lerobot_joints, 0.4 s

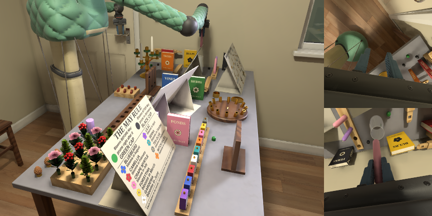R joints 52 46 -53 90 -117 80 2, 891 -341 320, 25 13 -96, -51 86 -2, 16. L joints 41 64 -63 132 63 -90 -54, 525 282 292, 0 0 -100, 89 -45 1, 36. Torso joints 940. Base. Camera -764 -1639 750, 60 64 -47, 73 -68 0
{"right_j1.pos": 51.8, "right_j2.pos": 46.3, "right_j3.pos": -52.6, "right_j4.pos": 89.6, "right_j5.pos": -117.4, "right_j6.pos": 80.2, "right_j7.pos": 2.4, "right_grip.pos": 15, "left_j1.pos": 41.2, "left_j2.pos": 63.9, "left_j3.pos": -62.5, "left_j4.pos": 132.3, "left_j5.pos": 63.1, "left_j6.pos": -89.7, "left_j7.pos": -53.6, "left_grip.pos": 33, "t1.pos": 939.7, "forward.pos": 0.0, "left.pos": 0.0, "turn_left.pos": 0.0}

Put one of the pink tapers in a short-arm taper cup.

{"right_j1.pos": 49.8, "right_j2.pos": 52.1, "right_j3.pos": -54.4, "right_j4.pos": 102.6, "right_j5.pos": -105.3, "right_j6.pos": 82.2, "right_j7.pos": -28.5, "right_grip.pos": 8, "left_j1.pos": 41.2, "left_j2.pos": 63.8, "left_j3.pos": -62.5, "left_j4.pos": 132.2, "left_j5.pos": 63.1, "left_j6.pos": -89.8, "left_j7.pos": -53.7, "left_grip.pos": 33, "t1.pos": 939.7, "forward.pos": 0.0, "left.pos": 0.0, "turn_left.pos": 0.0}
